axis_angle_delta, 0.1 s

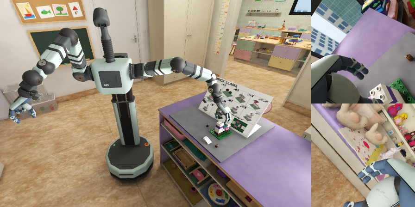R 522 -302 333, 0 0 -100, 50 -87 0, 47, tips 13 9 104, 20 69 105, 5 69 105, -8 34 55. L 347 723 149, 1 0 -100, -79 -61 -1, 48, tips 12 -8 105, 20 -69 106, 6 -69 105, -8 -33 54. Base. Camera 1064 322 752, -84 -1 -55, 0 100 -3

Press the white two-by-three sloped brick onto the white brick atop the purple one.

right position: 0.1 0.0 0.0; gripper: 4.7; thumb: 0.0 0.0 0.0; index: 0.0 0.0 0.0; middle: 0.0 0.1 0.0; ring: 0.0 0.0 0.0
left position: 1.1 -1.2 -0.2; rotation: -0.04 0.02 1.00 12.0; gripper: 4.9; thumb: 0.0 -0.1 -0.1; index: 0.0 0.0 0.0; middle: 0.0 0.0 0.0; ring: 0.0 0.0 0.2
base: 0.0 0.0 0.0
